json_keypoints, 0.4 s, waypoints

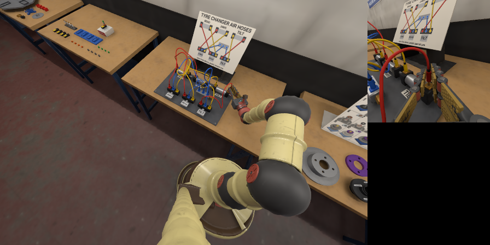R 716 -46 105, 93 34 -16, 35 -94 1, 12. Base. Camera 37 201 855, 41 8 -91, 18 -98 0
{"arm": {"points": [604.5, -86.4, 124.8, 710.1, -30.6, 105.2, 721.2, -60.6, 105.4]}, "base": [0.0, 0.0, 0.000]}

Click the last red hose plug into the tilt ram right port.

{"arm": {"points": [605.0, -87.2, 119.9, 712.1, -36.3, 99.2, 719.2, -55.0, 99.3]}, "base": [0.0, -0.2, 0.000]}
